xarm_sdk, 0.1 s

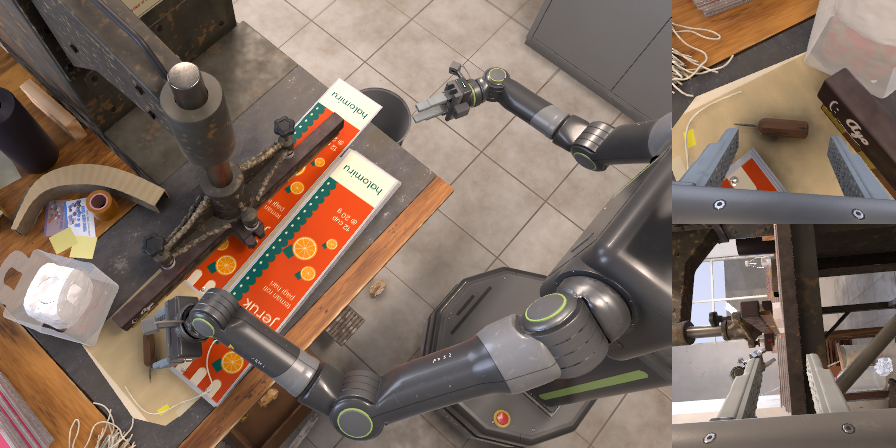R 590 -132 751, 41 91 0, 0 0 -100, 40. L 607 658 835, 40 50 -77, 78 -63 0, 80. Camera 250 590 1970, 22 -28 -93, -74 -68 3
right.set_servo_cartesian([590.1, -131.7, 751.0, -90.2, -0.2, -23.9])
right.set_gripper_position(306)
left.set_servo_cartesian([606.9, 658.2, 835.1, -179.7, -39.8, 51.1])
left.set_gripper_position(618)

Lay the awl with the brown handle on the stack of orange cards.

right.set_servo_cartesian([590.2, -131.9, 750.9, -90.2, -0.2, -23.9])
left.set_servo_cartesian([609.1, 660.0, 825.7, -179.7, -39.8, 51.1])
